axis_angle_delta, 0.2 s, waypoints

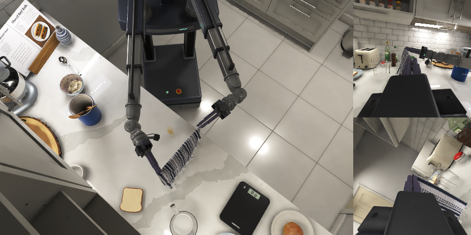R 997 -114 263, 89 44 14, 29 -31 -91, 2. L 811 93 263, 57 -81 14, -82 -55 17, 4. Camera 1161 -49 1343, -34 3 -94, 9 100 0

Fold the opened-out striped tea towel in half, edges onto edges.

right position: -3.1 -3.0 -2.3; rotation: -0.68 0.61 -0.41 6.1; gripper: 0.4
left position: -3.1 -3.1 -2.2; rotation: 0.92 0.37 0.11 0.9; gripper: 0.5
